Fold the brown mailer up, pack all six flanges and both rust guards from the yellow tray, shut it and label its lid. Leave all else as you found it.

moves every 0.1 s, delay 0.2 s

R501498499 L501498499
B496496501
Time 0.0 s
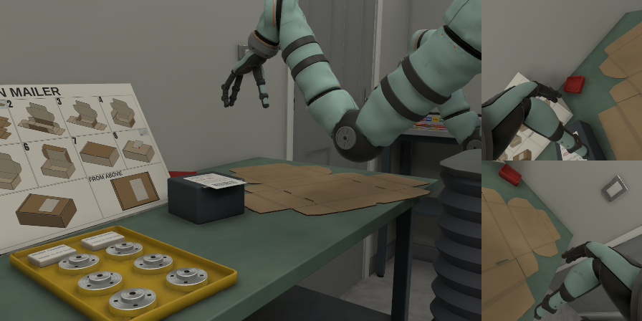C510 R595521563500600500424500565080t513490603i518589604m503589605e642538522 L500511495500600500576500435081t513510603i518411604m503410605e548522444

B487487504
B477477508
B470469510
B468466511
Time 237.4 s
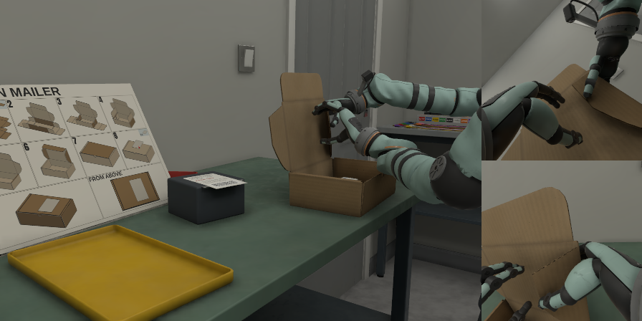C510 R545525535452550428417501556056t513501605i518569605m504569605e658512543 L544526520429524566518597484056t512495604i518427605m503426605e579534413

Rt500503500
hold
hold
hold
Rt499502500
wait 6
Rt499501500
hold
hold
Rt500501500
hold
hold
Rt500501500
hold
hold
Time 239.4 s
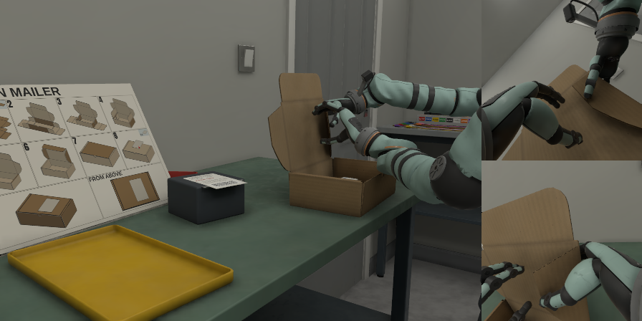C510 R545525536452550428417501556055t513501604i518569605m504569605e658512543 L544526520429524566518597484056t512495604i518427605m503426605e579534413

Rt500501500
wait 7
R502498499
R506497500
R511495500
R516495505
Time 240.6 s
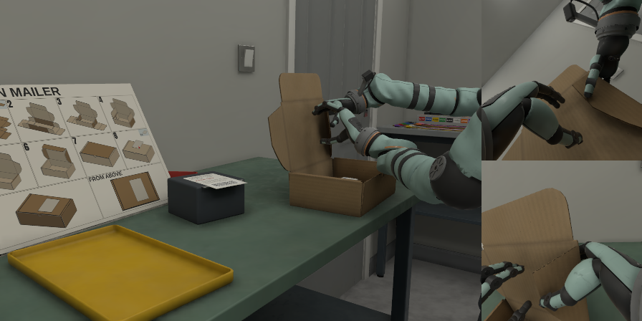C510 R545525536452550428417501556055t513501604i518569605m504569605e658512543 L544526520429524566518597484056t512495604i518427605m503426605e579534413

R519495511
R522496519
R523496526t500500501
R520488532
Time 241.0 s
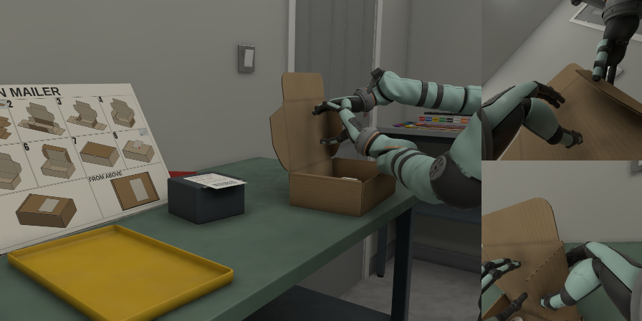C510 R554524541451550428417501556054t513502604i518569605m504569605e667511545 L544526520429524566518597484056t512495604i518427605m503426605e579534413

R515479534502500499500t500502500
R503469524508500495500t500504500
R490461510515500490500t500505500
R482460500521500485500t500504500e474457517
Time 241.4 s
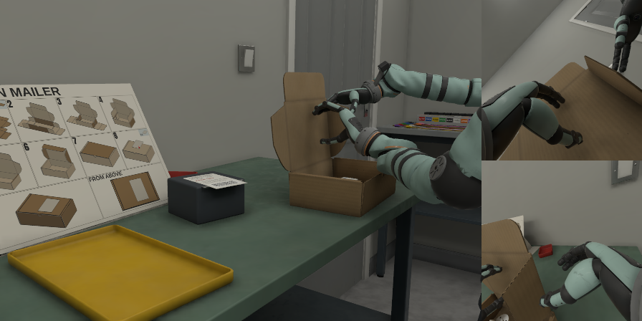C510 R560516555453555431417500556053t513504605i518569605m504569605e669503549 L544526520429524566518597484056t512495604i518427605m503426605e579534413

R479463495525500482500t500504500
R478464492527500482500t500504500
R478463491527500482500
R478464491527500481500
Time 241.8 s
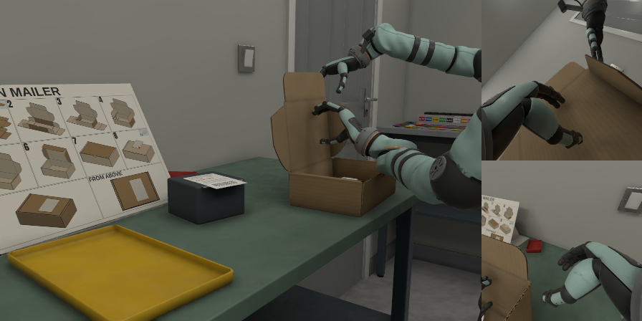C510 R552503555468582452417501556049t513508605i518569605m504569605e659489555 L544526520429524566518597484056t512495604i518427605m503426605e579534412

R478466490527500482500
R475473483522500485500
R471482475516500489500
R467493465509500494500
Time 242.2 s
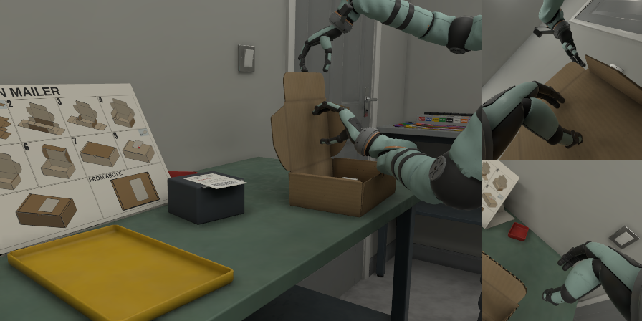C510 R543490553492599488417500556047t513510605i518569605m504569605e640470552 L544526520429524566518597484056t512495604i518427605m503426605e579534413

R464502457
R464507455
R466510457
R477516467
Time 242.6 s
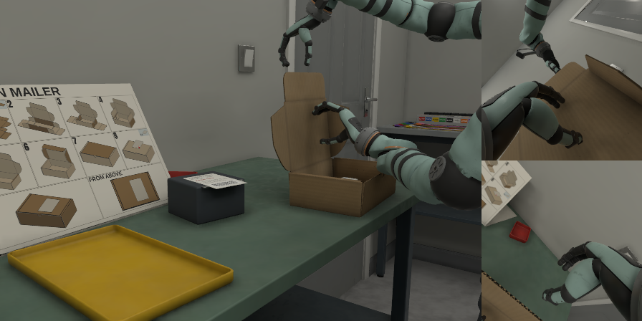C510 R529488538501600500418501557047t513510605i518569605m504569605e621463542 L544526520429524566518597484056t512495604i518427605m503426605e579534413

R489521479
R498518489
R502511495
R502505498
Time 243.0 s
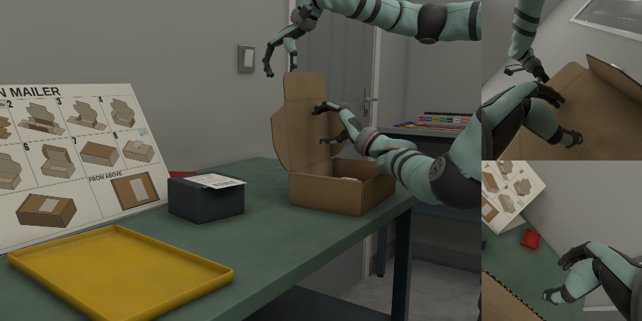C510 R520496526501600500418501557046t513510605i518569605m504569605e611466532 L544526520429524566518597484056t512495604i518427605m503426605e579534413

hold
R501499498
R501499498501500500500
hold
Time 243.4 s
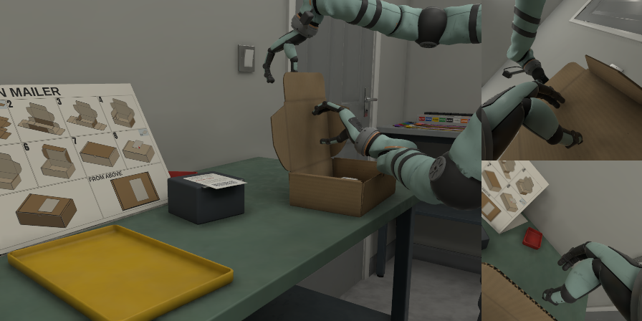C510 R520498526500600499418500557046t513510605i518569605m504569605e611467532 L544526520429524566518597484056t512495604i518427605m503426605e579534413

hold
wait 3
R502498499
hold
hold
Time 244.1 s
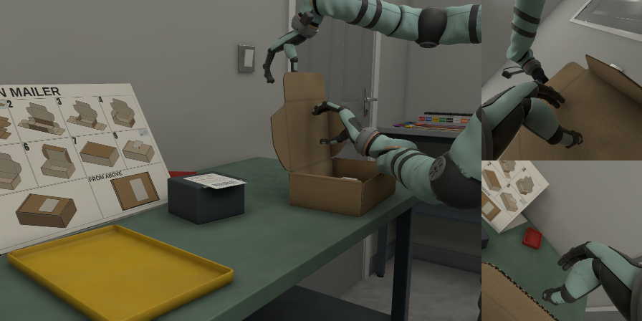C510 R520498526500600500418500557046t513510605i518569605m504569605e611467532 L544526520429524566518597484056t512495604i518427605m503426605e579534413

R505499496
R510499492499500500500
R516498489499500499500
R520499486499500498500
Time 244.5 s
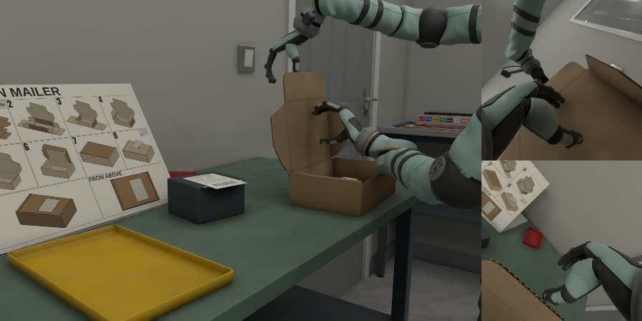C510 R522498525500600500418500557046t513510605i518569605m504569605e611468533 L544526520429524566518597484056t512495604i518427605m503426605e579534413

R521501485499500498500
R520503485498500497500
R517508486498500496500t500497499
R515514488497500496500t500495499 Lm500498502
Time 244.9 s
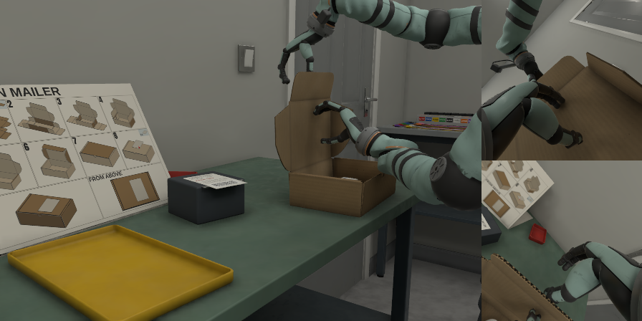C510 R530498519502600499418502557043t513513605i518569605m504569605e615468537 L545526519429524566518597484055t512495604i518427605m503428604e579534412

R512519491497500496500t501491500
R508522494497500495500t500488500
R504521496497499496500t500487501 Lm500497502
R501516497498499497500t500487501
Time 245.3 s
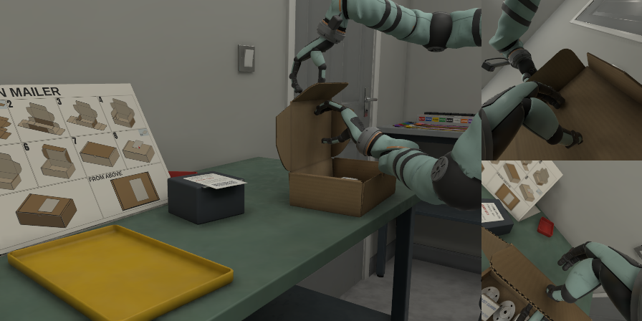C510 R536504515508600495418509557039t513517603i518569605m504569605e617470539 L545526519428523566518597485055t512495604i518427605m503428605e579534412

R501509498t500488501
R501504499 Lm501497501
hold
Rt501496500 Lm500497500
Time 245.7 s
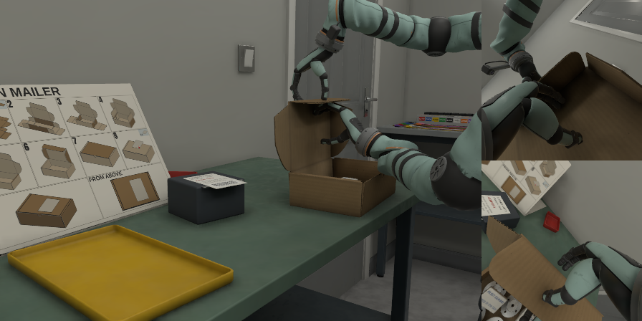C510 R537509514512599492418515556050t512506604i518569605m504569605e617472538 L545526519428523566518597485056t512495604i518427605m503427606e579534412

Rt501498500 L499499500t500499500i500501500
Rt501500500 L500499494499500498500
Rt501501500 L502500484499500495500m500497499
Rt500504500 L506503466500500490500
Rt500507500 L509504450502500486500m500499499
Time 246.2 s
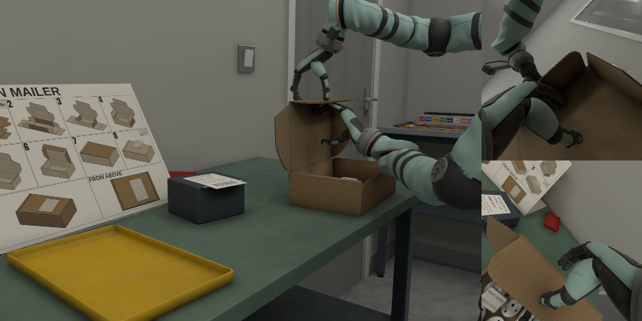C510 R537509514512599492418515556054t513502604i518569605m504569605e617473538 L545526519429524566519597484055t513495604i518427605m504427606e579535411

Rt500508500 L504502444503501480500m500501500
Rt500509500 L497500444503502474500m500502500e517512450
Rt500508500 L491500447504504470500e512506452
Rt501508500 L485499451504505469500e504501456
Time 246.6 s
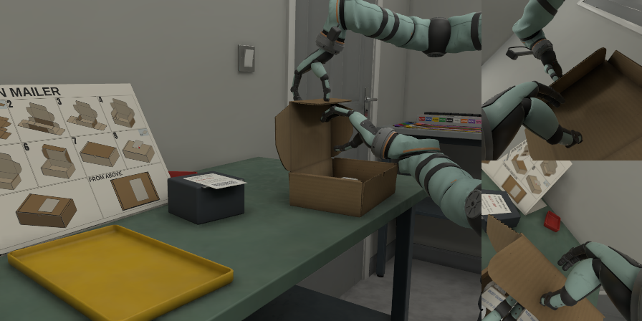C510 R537510514512599492418515556052t513504604i518569605m504569605e617473538 L548528500436538567539591485056t513494604i518427605m504425605e586542393

Rt501507500 L477497460500507470500m500501500e482494464
Rt501507500 L470495471495511471500e456484470
L464493479492515473500e434469472
L461492484491518473500
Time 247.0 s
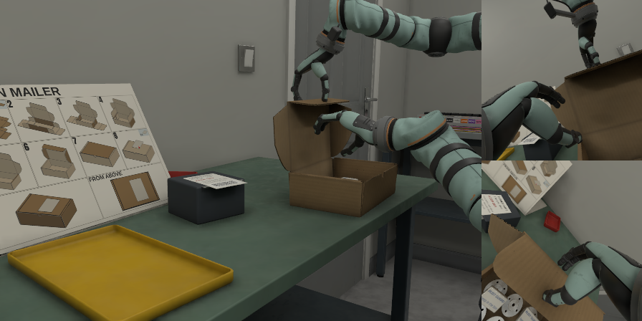C510 R537510514512599492418515556047t513510604i518569605m504569605e617473538 L541529478470561573577560481055t513494604i518427605m504427605e580540371

L459492488492518473500
L457492493494516474500
Rt501503501 L454493507502513474500
Rt502502501 L451495522509510475500e467467524
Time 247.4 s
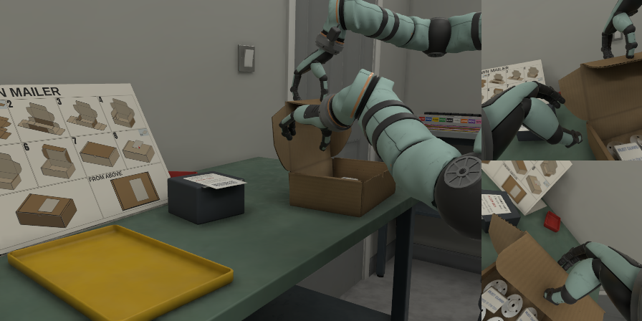C510 R537510514512599492418515556045t512511604i518569605m504569605e617473538 L525527471516572567586523454054t513494604i518427605m504427605e549517360

L452498532511506481500
Rt502501500 L459500537509503486500
L479501535505501492500
Rt502501500 L498502530
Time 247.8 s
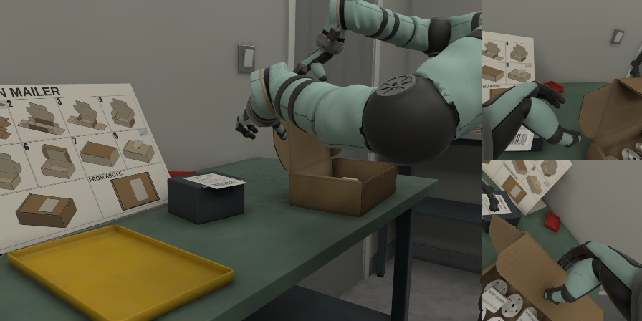C510 R537510514512599492418514556045t512511605i518569605m504569605e617473538 L505525481547554570582502443054t513494604i518427605m504427605e539508376

L506502521
L507501511
Rt502502499 L505499505
hold
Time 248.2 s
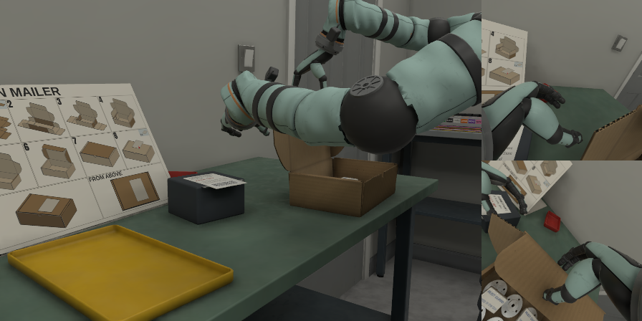C510 R537510514512599492418515556046t512510605i518569605m504569605e617473538 L503526492550550571582500443054t513494604i518427605m504427605e539508384

Rt502501499
hold
hold
hold
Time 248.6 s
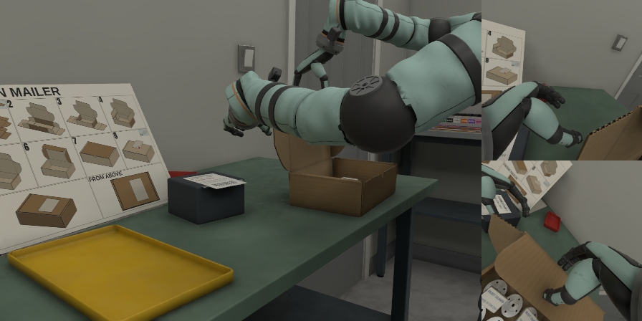C510 R537510514512599492418514556047t513510604i518569605m504569605e617473539 L503526493549550571582500443054t513494604i518427605m504427605e539508385

Rt502502501
L502499500
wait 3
L506498496
L513497492
L520496489501500500500
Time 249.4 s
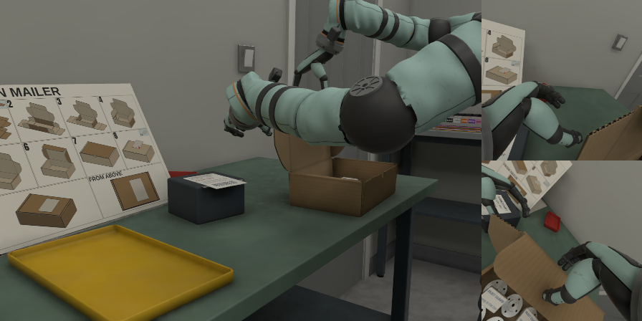C510 R537510514512599492418515556047t513509605i518569605m504569605e617473539 L504526493549550571582500443054t513494604i518427605m504427605e539508385

L526497488
Rt501504500 L530498493
L532498501
L531498510t502504500
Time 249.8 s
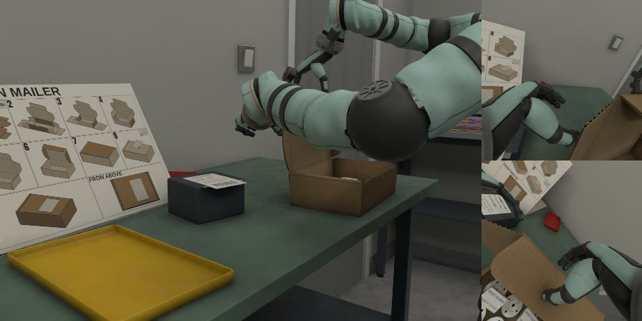C510 R537510514512599492418515556048t514508605i518569605m504569605e617473539 L513525489549550572583500444052t512491604i518427605m504427605e540510376

Rt501505499 L528498518t502505500
L523498524
L518498526t503505500
Rt500504500 L512499523t503504500
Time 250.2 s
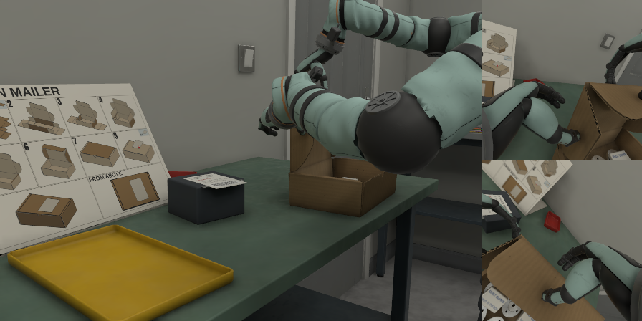C510 R537510514512599492418515556047t513509604i518569605m504569605e617473538 L524525493549549572582500443053t511493604i518427605m504427605e542514380

R501500501 L507499519t503502500
L503498511
Rt499502500 Lt502499500
Rt499501500 Lt502498500
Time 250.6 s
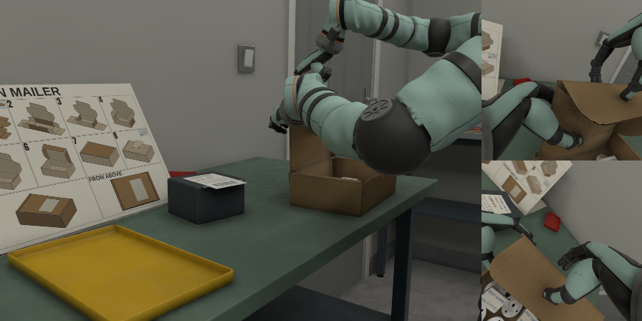C510 R537510514512599492418515556045t514511604i518569605m504569605e617473538 L528525502550549571582500443058t512497604i518427605m504427605e543515386

Rt499500500 Lt502497501
Rt499500500 Lt501498500i500503500m500503500
Rt499499500 L501499502t500498500i500505500m500505500
L500499504t500499500i500505500
Rt498499501 L499499505i500505500m500505500
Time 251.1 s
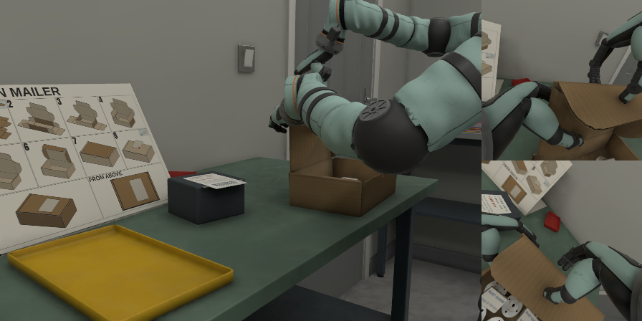C510 R537510514512599492418515556044t514512604i518569605m504569605e617473538 L528525503549549572582500443056t513497604i518429605m504428605e543515387

Rt498498501 L499499506i500505500m500505500
L499499506i500505500m500505500
L499499505i500505500m500505500
L500499503i500505500m500505500
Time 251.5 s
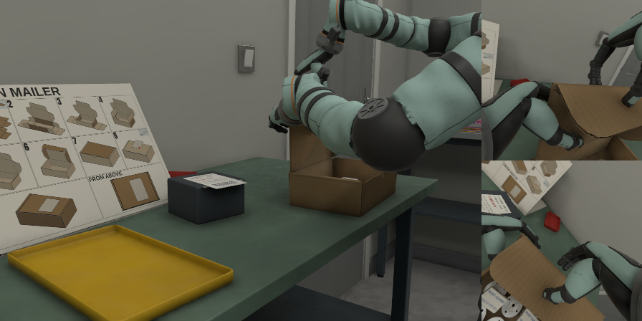C510 R537510514512599492418514556045t513511605i518569605m504569605e617473538 L527525505549549572582500443052t512498604i518434605m504434605e543515389

Li500505500m500505500
Rt498499499 Li500505500m500505500
Li500505500m500505500
Li500505500m500505500
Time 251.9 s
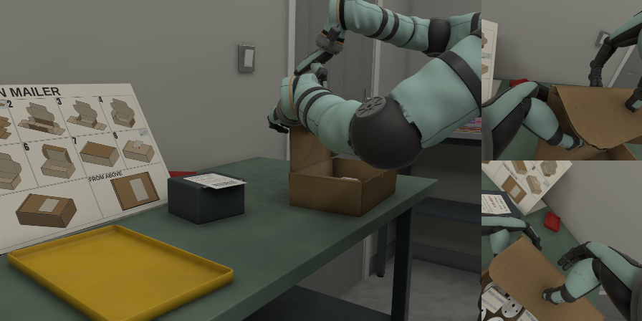C510 R537510514512599492418514556046t513510605i518569605m504569605e617473538 L527525506549549572582500443045t512499604i518441605m504440605e543514390

Li500505500m500505500
Li500505500m500505500
Li500505500m500505500
Li500505500m500505500
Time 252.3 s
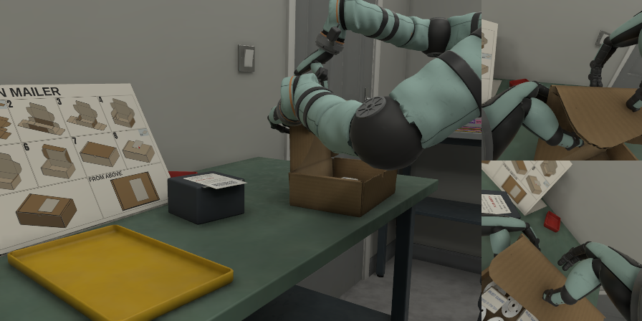C510 R537510514512599492418514556047t513509604i518569605m504569605e617473538 L527525506549549572582500443040t512498604i518446605m504446605e543514390

Rt498500500 Li500506500m499505500
Rt499501500 Li500506500m499505500
Li500506500m500505500
Lt500497501
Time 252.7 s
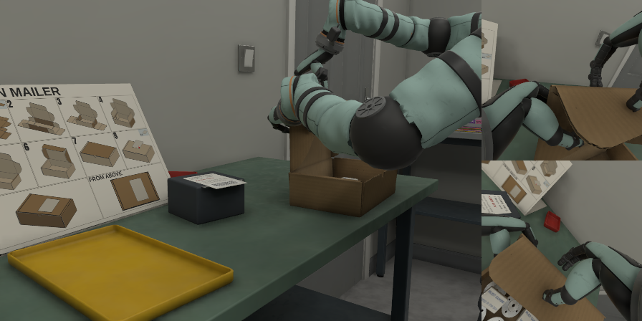C510 R537510514512599492418514556047t512509604i518569605m504569605e617473538 L527525506549549572582500443033t512498604i518453606m503452605e543514390

Lt501490500i499504498m500501499
Lt501481499i499508495m500503497
Lt502473497i499512493m500505496
Lt501476496
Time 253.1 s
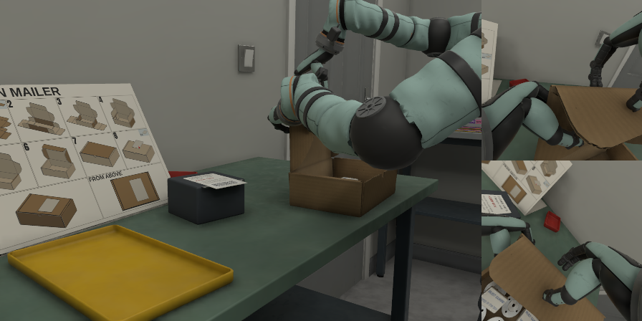C510 R537510514512599492418514556047t512509604i518569605m504569605e617473538 L527525506549549572582500443027t512497605i518458605m504456605e543514390

Lt501479495i499512495m501509498
Li499515493m501508499
Rt498501501 Lt501484496i499516492m500508499
Lt501481495m499507498
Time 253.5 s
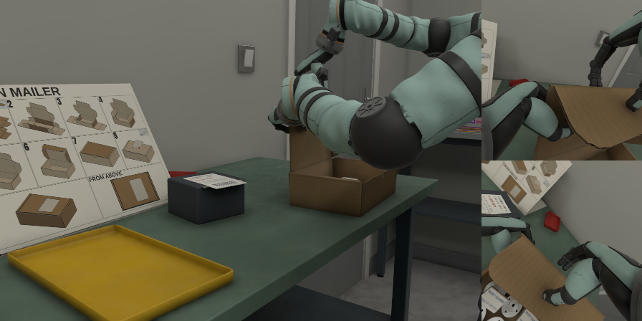C510 R537510514512599492418515556047t513509604i518569605m504569605e617473538 L527525506549549572582500443004t513480604i516463603m505463602e543514390

Lt501479494
Rt499503500 Lt501477493i498512492
Rt499504500 Li498512493
hold
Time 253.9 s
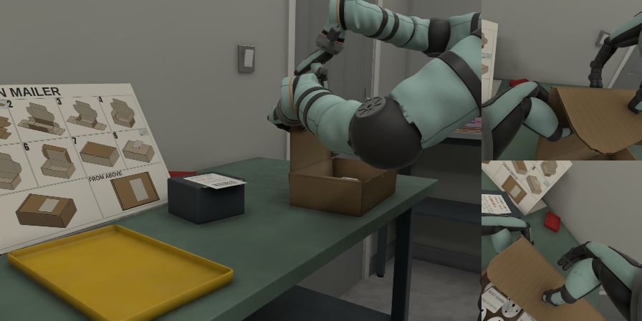C510 R537510514512599492418515556048t512508605i518569605m504569605e617473538 L527525506549549572582500443004t513481604i517465603m504465604e543514390

Lt501484496i498509494m500504497
Rt499504499 Lt500494499i499504498m500502499
Lt500501500i500499500m500499500
Rt500505499 Lt500502500m500499500
Lt500502500i501499501m500498500
Lt500502500i500499501m500498500
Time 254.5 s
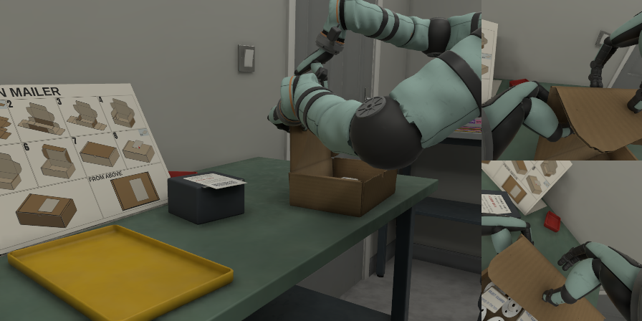C510 R537510514512599492418515556048t512509605i518569605m504569605e617473538 L527525506549549572582500443005t513482604i516464603m504464604e543514390

Lt500503499i500493500m500492500
L501499501t500507500i501479500m501476503
Lt500512500i501467500m500476501
Lt500517499i500474500m500475500
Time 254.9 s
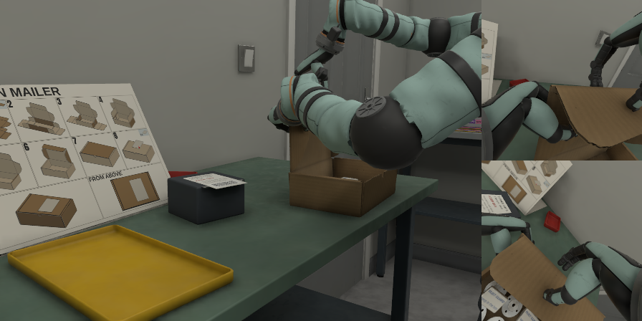C510 R537510514512599492418515556045t512511604i518569605m504569605e617473538 L527525506549549572582500443015t513487604i517460604m504459604e543514390

Lt500514499i500485501m499486499
Lt500509499
Rt500501501 Lt501504500
Lt502500500
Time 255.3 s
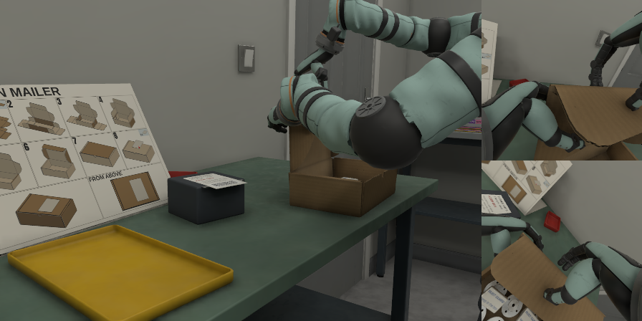C510 R537510514512599492418515556045t512511604i518569605m504569605e617473538 L527525506549549572582500443061t512505603i518431605m504432605e543514390

Lt501498500
Rt500501500 Lt501495501
Lt501495501
Lt501494501
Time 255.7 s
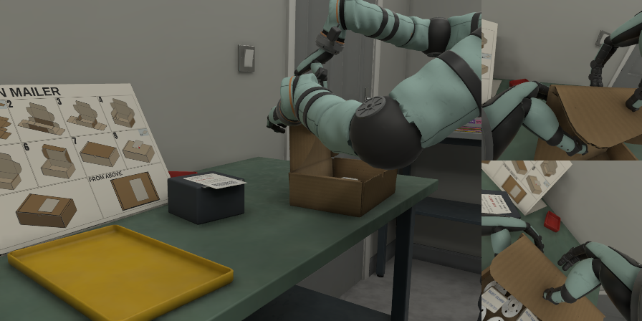C510 R537510514512599492418515556045t513511605i518569605m504569605e617473538 L527525506549549572582500443064t513507603i518430605m504431605e543514390

Rt500500499 Lt500494501
Rt500499500 Lt500494501
Lt500494501
hold
